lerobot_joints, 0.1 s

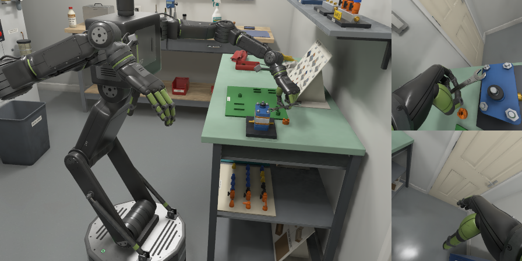R joints 112 106 -86 123 -93 79 -163, 342 -450 1137, 1 -1 -100, 100 0 1, 96, tips 15 -12 123, 21 106 124, 4 106 125, -13 107 122, -28 104 102. L joints 85 40 -101 69 107 -34 -22, 638 197 951, 8 -6 -99, -75 66 -10, 2, tips 18 -33 107, 20 -56 109, 7 -43 64, -10 -41 57, -21 -38 54. Torso joints 475. Base. Camera 713 -1164 1489, -29 85 -44, 94 34 2
{"right_j1.pos": 112.1, "right_j2.pos": 106.0, "right_j3.pos": -86.0, "right_j4.pos": 123.1, "right_j5.pos": -92.7, "right_j6.pos": 78.8, "right_j7.pos": -162.9, "right_grip.pos": 100, "right_thumb_x.pos": 15.0, "right_thumb_y.pos": -12.0, "right_thumb_z.pos": 123.1, "right_index_x.pos": 21.1, "right_index_y.pos": 105.7, "right_index_z.pos": 124.2, "right_middle_x.pos": 4.0, "right_middle_y.pos": 106.3, "right_middle_z.pos": 125.3, "right_ring_x.pos": -12.5, "right_ring_y.pos": 106.7, "right_ring_z.pos": 121.6, "right_little_x.pos": -28.1, "right_little_y.pos": 104.4, "right_little_z.pos": 102.2, "left_j1.pos": 85.5, "left_j2.pos": 40.2, "left_j3.pos": -101.3, "left_j4.pos": 68.8, "left_j5.pos": 106.8, "left_j6.pos": -34.2, "left_j7.pos": -21.8, "left_grip.pos": 2, "left_thumb_x.pos": 18.1, "left_thumb_y.pos": -33.0, "left_thumb_z.pos": 106.8, "left_index_x.pos": 19.6, "left_index_y.pos": -56.1, "left_index_z.pos": 108.8, "left_middle_x.pos": 6.8, "left_middle_y.pos": -43.3, "left_middle_z.pos": 64.4, "left_ring_x.pos": -9.5, "left_ring_y.pos": -40.8, "left_ring_z.pos": 57.3, "left_little_x.pos": -20.5, "left_little_y.pos": -38.1, "left_little_z.pos": 53.9, "t1.pos": 474.9, "forward.pos": 0.0, "left.pos": 0.0, "turn_left.pos": 0.0}

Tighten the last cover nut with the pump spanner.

{"right_j1.pos": 112.1, "right_j2.pos": 106.1, "right_j3.pos": -86.0, "right_j4.pos": 123.1, "right_j5.pos": -92.7, "right_j6.pos": 78.8, "right_j7.pos": -162.9, "right_grip.pos": 100, "right_thumb_x.pos": 14.9, "right_thumb_y.pos": -12.0, "right_thumb_z.pos": 123.1, "right_index_x.pos": 21.1, "right_index_y.pos": 105.6, "right_index_z.pos": 124.3, "right_middle_x.pos": 3.9, "right_middle_y.pos": 106.3, "right_middle_z.pos": 125.3, "right_ring_x.pos": -12.6, "right_ring_y.pos": 106.7, "right_ring_z.pos": 121.6, "right_little_x.pos": -28.2, "right_little_y.pos": 104.3, "right_little_z.pos": 102.2, "left_j1.pos": 86.0, "left_j2.pos": 40.3, "left_j3.pos": -101.2, "left_j4.pos": 69.0, "left_j5.pos": 106.8, "left_j6.pos": -34.7, "left_j7.pos": -21.5, "left_grip.pos": 1, "left_thumb_x.pos": 18.2, "left_thumb_y.pos": -35.9, "left_thumb_z.pos": 104.2, "left_index_x.pos": 20.1, "left_index_y.pos": -47.2, "left_index_z.pos": 104.5, "left_middle_x.pos": 6.7, "left_middle_y.pos": -43.3, "left_middle_z.pos": 64.2, "left_ring_x.pos": -9.7, "left_ring_y.pos": -41.0, "left_ring_z.pos": 56.7, "left_little_x.pos": -20.2, "left_little_y.pos": -38.6, "left_little_z.pos": 53.7, "t1.pos": 474.9, "forward.pos": 0.0, "left.pos": 0.0, "turn_left.pos": 0.0}
